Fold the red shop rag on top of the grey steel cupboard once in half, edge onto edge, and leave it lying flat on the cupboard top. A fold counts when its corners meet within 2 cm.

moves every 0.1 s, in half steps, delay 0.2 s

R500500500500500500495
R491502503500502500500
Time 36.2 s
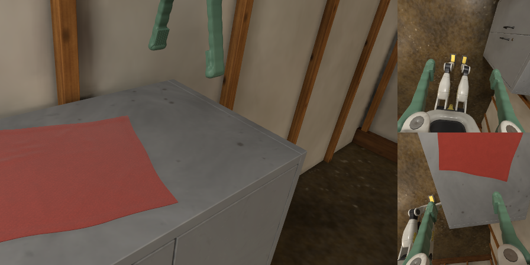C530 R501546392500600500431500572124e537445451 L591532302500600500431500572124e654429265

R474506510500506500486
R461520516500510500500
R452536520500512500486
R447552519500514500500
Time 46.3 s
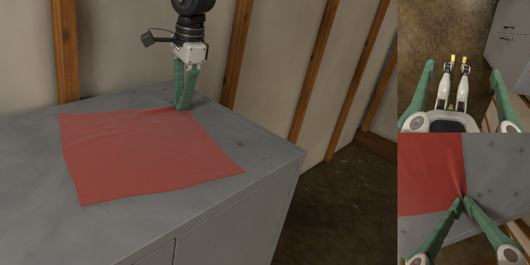C530 R502594448500600500458500591002e546462476 L591532302500600500431500572124e654429265

R504428471
R506428459
R508436448
R510446441
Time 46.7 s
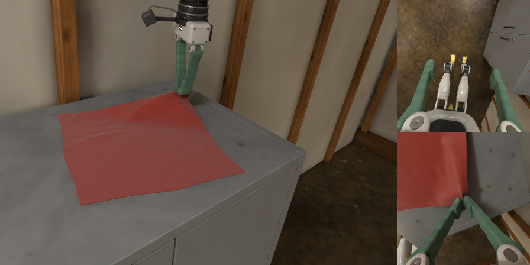C530 R503579442499600500458499591002e550453475 L592532302500600500431500572124e654429265

R514454433
R520464428
R525474424e483490477
R532486424e477496472
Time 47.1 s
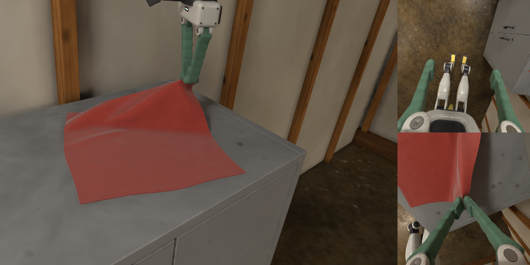C530 R506569427500600501458499591002e549450472 L591532302500600500431500572124e654429265

R536498425e475504473
R539512428e470510471
R543522431e465514468
R545534436e463514463
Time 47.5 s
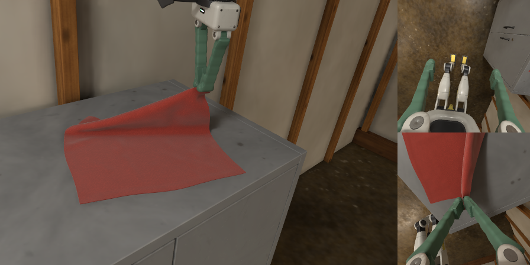C530 R514568411500600501458499591002e543450465 L591532302500600500431500572124e654429265

R546544445e461516459
R540552453e461522459
R534558464e461528459
R525554476e469526467
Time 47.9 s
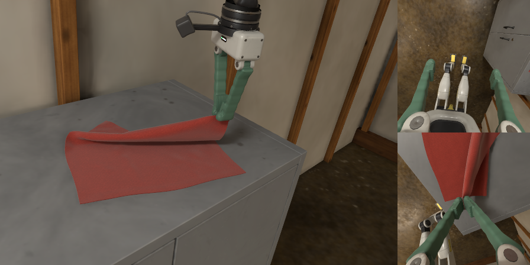C530 R524577398500600501458499591002e534453454 L591532302500600500431500572124e654429265

R513540484e479520478
R508522493e490510489
hold
hold
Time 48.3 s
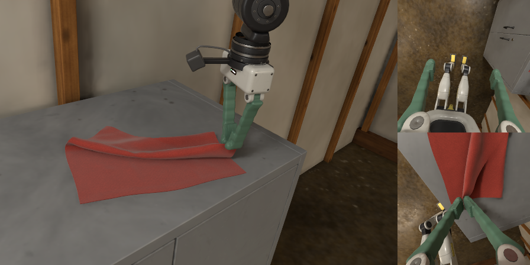C530 R527586394500600501458499591002e529457448 L591532302500600500431500572124e654429265

hold
hold
hold
hold
hold
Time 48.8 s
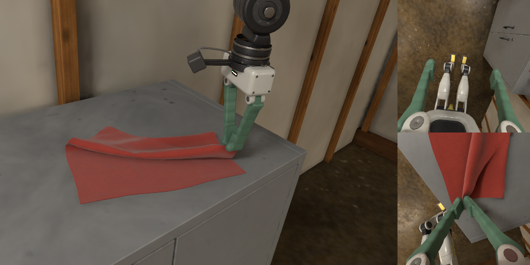C530 R528586394500600500458500591002e528457448 L591532302500600500431500572124e654429265

hold
R503516501
R505530502
R505532502498500501500
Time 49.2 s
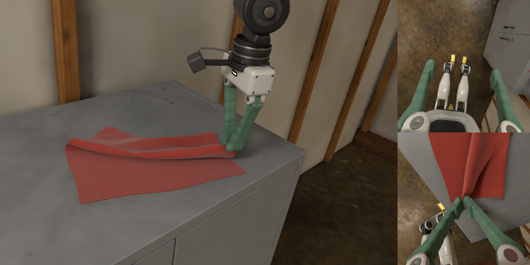C530 R528586394500600500458500591002e528458447 L592532302500600500431500572124e654429265

R503526501498500501540
R501516502
hold
hold
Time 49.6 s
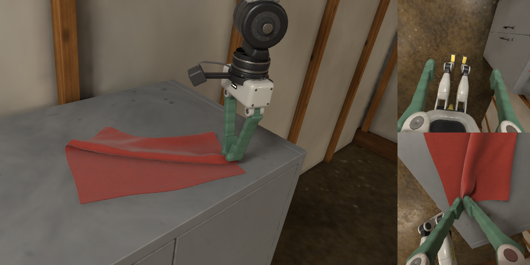C530 R529593395500600500458500591002e526462446 L591532302500600500431500572124e654429265

hold
hold
hold
hold
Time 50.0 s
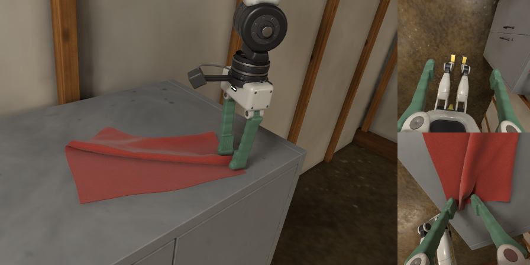C530 R529593395500600500458500591042e526462447 L591532302500600500431500572124e654429265

R501500497
R507500485
R514500469
R519500459
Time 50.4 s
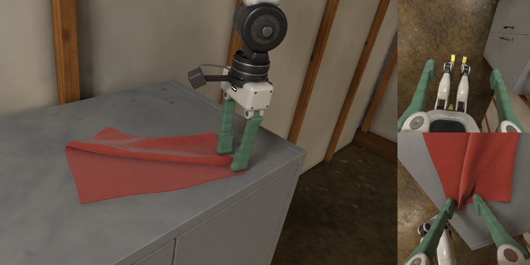C530 R529593394500600500458500591042e525462445 L591532302500600500431500572124e654429265

R520500456
R520500461
R517500466e486526486
R509502479e487544511
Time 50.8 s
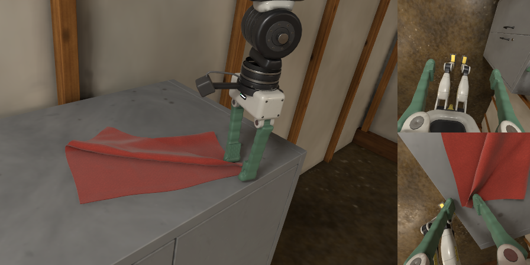C530 R532593387500600500458500591042e523460435 L591532302500600500431500572124e654429265

R502508493
hold
hold
hold
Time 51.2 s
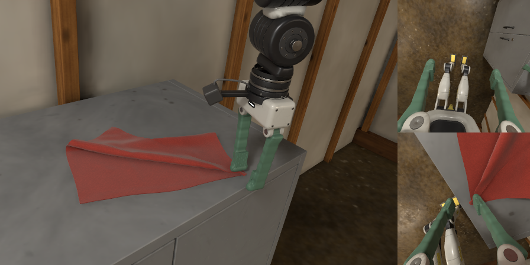C530 R535594382500600500458500591042e520465433 L591532302500600500431500572124e654429265

hold
R495484504
R488462507499500498506
R467450514
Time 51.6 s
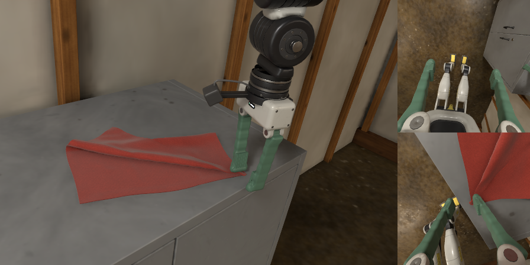C530 R535593382500600500458500591042e521464434 L591532302500600500431500572124e654429265

R445448525500504500515
R425454534500508500500
R412464539500508500510
R406476541502510499500
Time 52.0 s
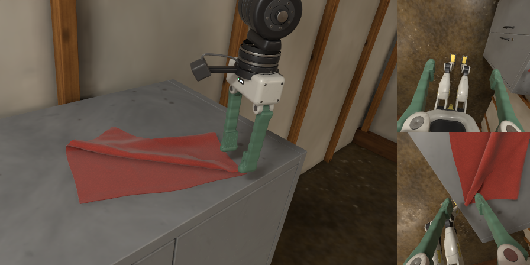C530 R527584385500600499460501591057e525461444 L592532302500600500431500572124e654429265

R403484542503510501506
R402492541503510501500
R403498542503510501500
R402508545501508502500
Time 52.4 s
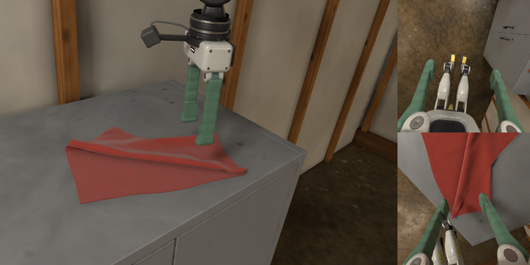C530 R504577395501600499467501594070e529463454 L591532302500600500431500572124e654429265

R403514542501508502500
R405522542501510502500
R408532539501510502500
R425542532
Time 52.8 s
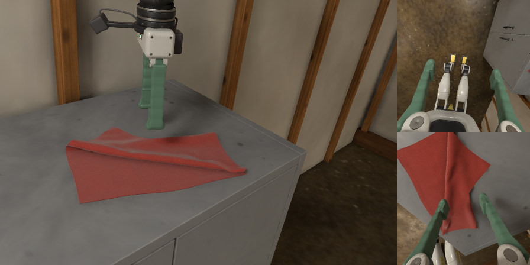C530 R486579403502600499473501596070e527464452 L591532302500600500431500572124e654429265

R443548523501502504500
R464544513501502504500
R485536506
R496520501
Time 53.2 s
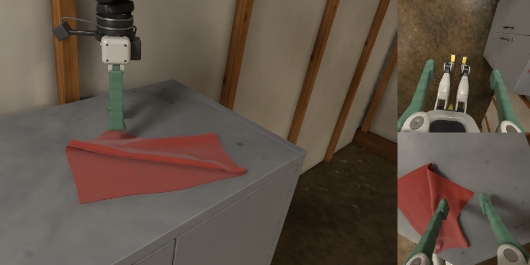C530 R468589411502600500478501597070e521471442 L591532302500600500431500572124e654429265

hold
R499500498
hold
R500500500500500500460
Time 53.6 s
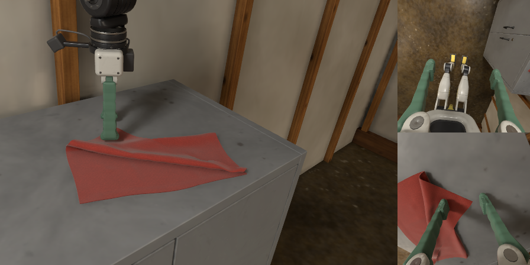C530 R467592412501600500478500598070e521472442 L591532302500600500431500572124e654429265

R502502499500500500460
R506504498500500500460
R507504495500500500464
R507502495
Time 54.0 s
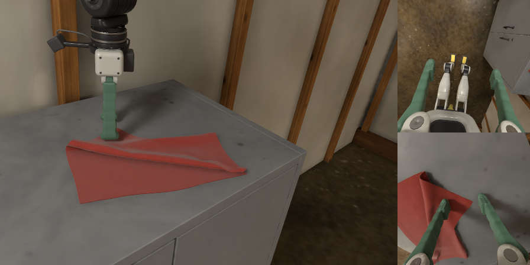C530 R467593411501600500478500598053e521472442 L591532302500600500431500572124e654429265

R506504498501500502500
R506504498
R504506499
R502510499
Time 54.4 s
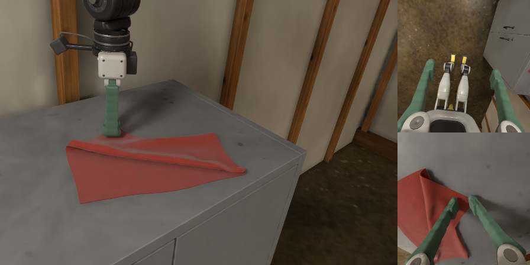C530 R468593411500600500478500597023e521472443 L591532302500600500431500572124e654429265

R500512500
R497512499
R500500500
hold
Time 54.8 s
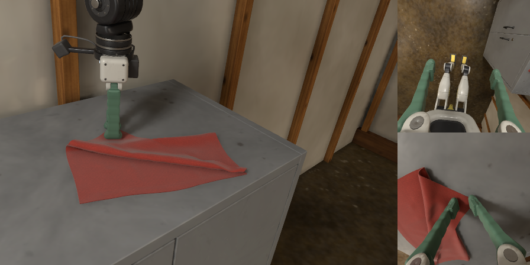C530 R469595410500600500478500598023e521473442 L592532302500600500431500572124e654429265

hold
hold
hold
hold
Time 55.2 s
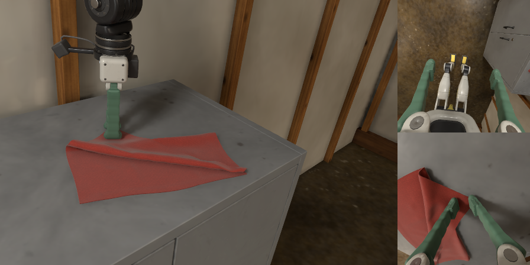C530 R468595410500600500478500598023e521473442 L591532302500600500431500572124e654429265

R498504501
R499504498500500500490
R500506496
R501506491500500500490
R503508490
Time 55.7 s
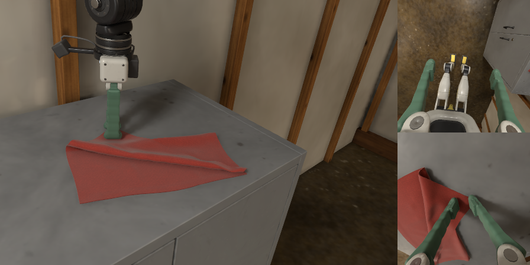C530 R469595410500600500478500598023e521473442 L592532302500600500431500572124e654429265

R503508490
R502508493
R501508497499500498491
R500508500499500498494
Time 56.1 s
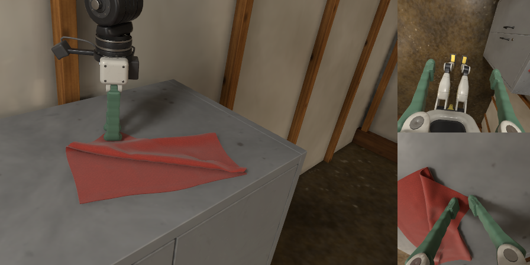C530 R469595408499600500478500598019e520473441 L592532302500600500431500572124e654429265

hold
R500504500500500500495
hold
R500502500
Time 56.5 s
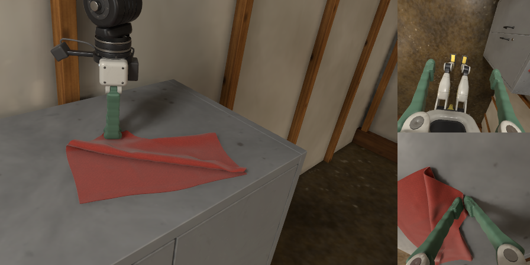C530 R469595408500600500478500598002e520473441 L592532302500600500431500572124e654429265

R499486498
R500468496500502500500
R501448485500506500500
R501438474500512500500
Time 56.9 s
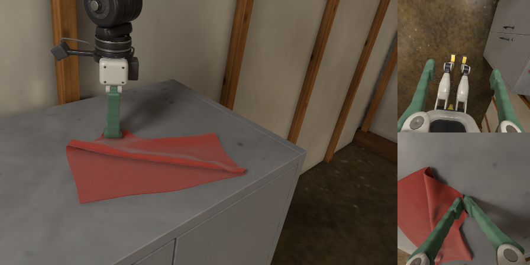C530 R469593408500600500478500598002e521471441 L591532302500600500431500572124e654429265

R501438461500516500500
R499444451500518500500
R499456441501520497500
R498468432499520498500
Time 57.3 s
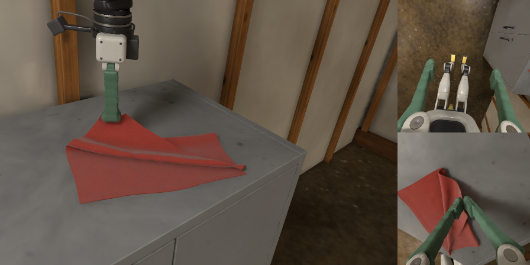C530 R469581402499600500486500599002e522466441 L592532302500600500431500572124e654429265

R499482428500518500500
R498494426500518500500
R498512426500518500500
R500526430498518501500
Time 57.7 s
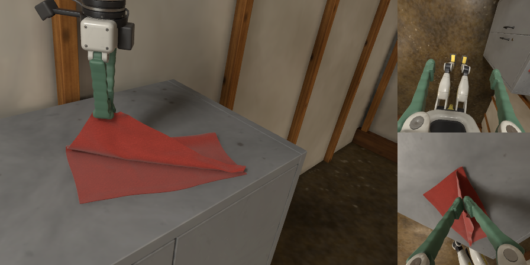C530 R469574388500600500501500600002e521463431 L591532302500600500431500572124e654429265

R499538439498518501500e482544464
R498544449498516501500e481558473
R499544468498512501500e486550486
R499534479e492534490
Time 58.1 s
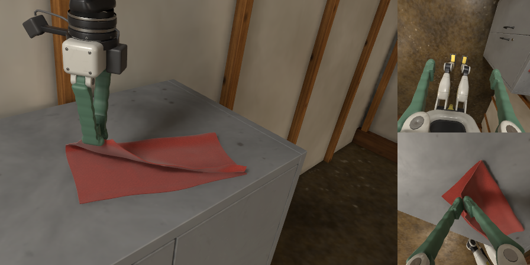C530 R469580371500600500516500599002e516471417 L592532301500600500431500572124e654429265

R499516492e496520500
hold
R503502501
hold
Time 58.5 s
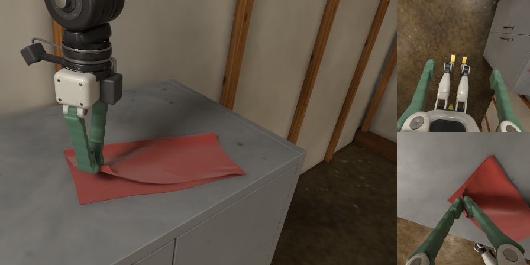C530 R468586367500600499520501598002e515476416 L591532302500600500431500572124e654429265

R500500500
hold
hold
hold
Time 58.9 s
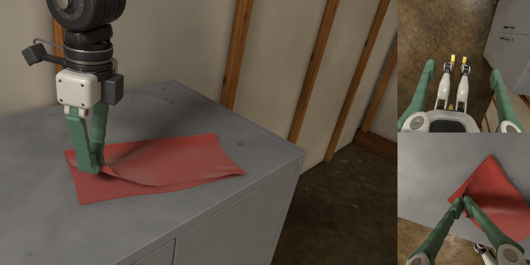C530 R469586367500600499520501598002e515476416 L591532302500600500431500572124e654429265

hold
hold
R502516495502502499500
R505530490
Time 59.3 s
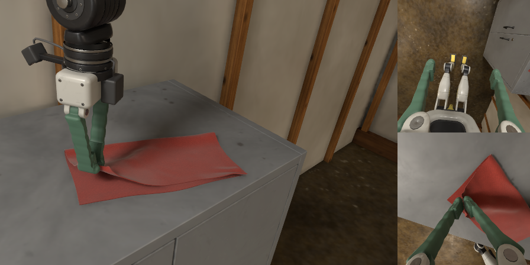C530 R469586367500600499520501598002e515476416 L591532302500600500431500572124e654429265

R503534490
R500528494500500500540
R499516498
hold
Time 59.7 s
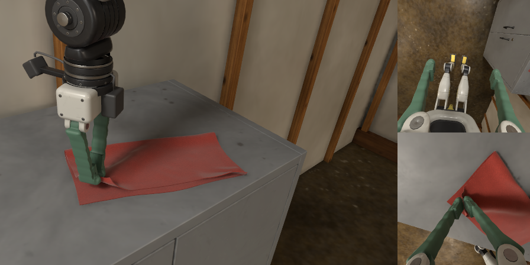C530 R469592366500600500520500598002e514480412 L591532302500600500431500572124e654429265

hold
hold
hold
R501500497
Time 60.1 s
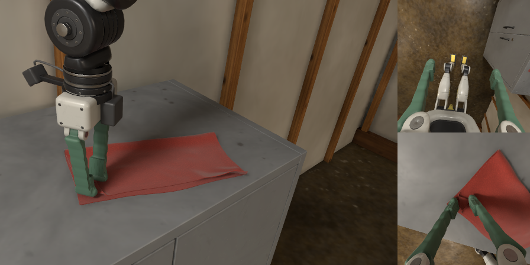C530 R469593366500600500521500598038e514480412 L592532302500600500431500572124e654429265

R498500484
R494500466
R490500457
R490502457e499518458
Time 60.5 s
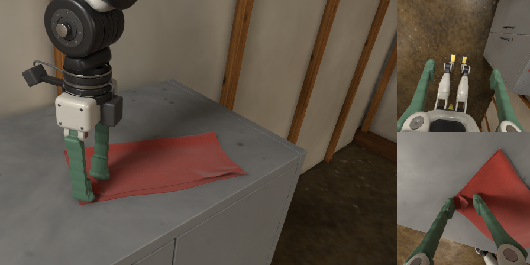C530 R469593364500600500521500598042e514480411 L591532302500600500431500572124e654429265

R491500459e501522463
R493502464e501518463
R495504476
R499508492
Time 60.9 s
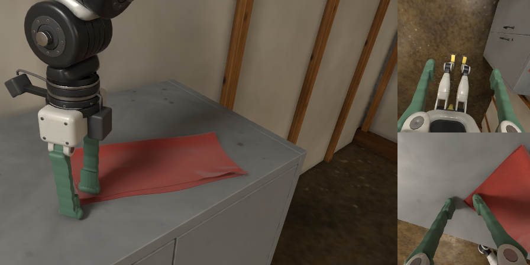C530 R467593355501600500521499598042e514483401 L591532302500600500431500572124e654429265

hold
hold
hold
hold
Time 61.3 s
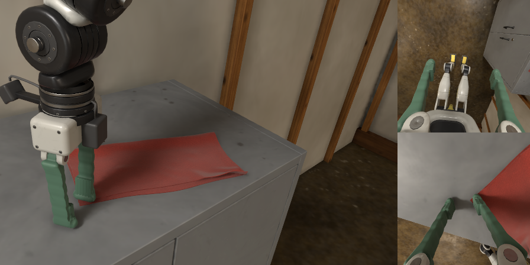C530 R467594352500600500521499598042e515485398 L592532302500600500431500572124e654429265

R501482502
R506460504
R519438512500496500500
R534426524500490500507
R550422532500482500500
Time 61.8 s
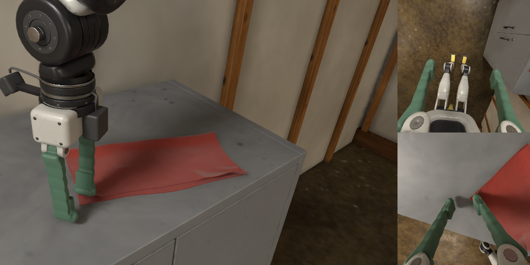C530 R468588352500600500520500598042e515479402 L591532302500600500431500572124e654429265

R562426541500474500528
R568432545501470497500
R574438549501470497532
R577442552501470497500
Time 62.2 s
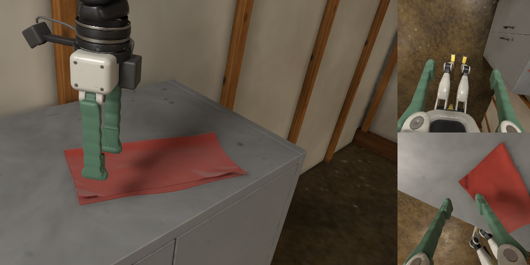C530 R477573359499600500507500600060e516470416 L591532302500600500431500572124e654429265

R579446552501470497535
R580448554501470497500e521496575
R580452554501472497520e524498570
R573458548501474497500e530478557
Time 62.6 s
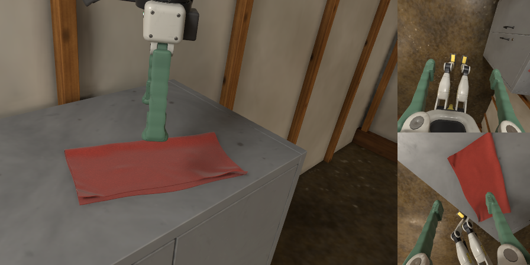C530 R496559371498600500481500598111e522464439 L591532302500600500431500572124e654429265

R564462540501476497500e532466546
R553470534503482497500e528468535
R539478526503486497500e522476524
R520488514e512484510
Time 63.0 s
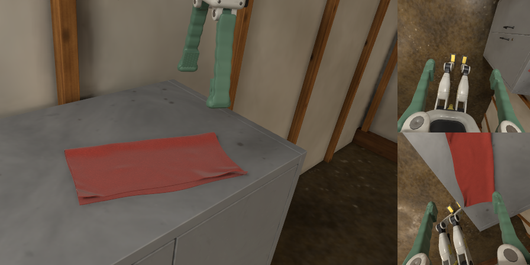C530 R511550381498600499463500593124e529459451 L592532302500600500431500572124e654429265

R506496504501498497500
hold
hold
R500500500
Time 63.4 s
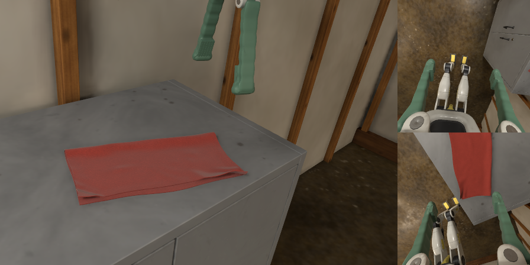C530 R515547384499600500459500591124e531457453 L591532302500600500431500572124e654429265

hold
hold
hold
hold
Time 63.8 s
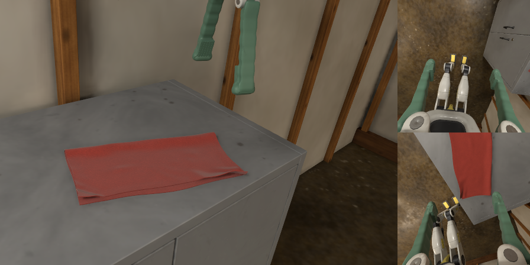C530 R515547384500600500459500591124e531457453 L592532302500600500431500572124e654429265

hold
hold
hold
hold
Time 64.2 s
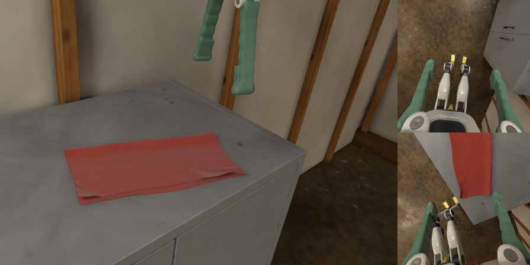C530 R515547384500600500459500591124e531457453 L591532302500600500431500572124e654429265

hold
hold
hold
hold
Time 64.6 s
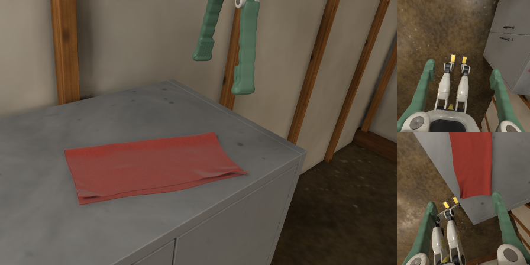C530 R515547384500600500459500591124e531457453 L591532302500600500431500572124e654429265

done
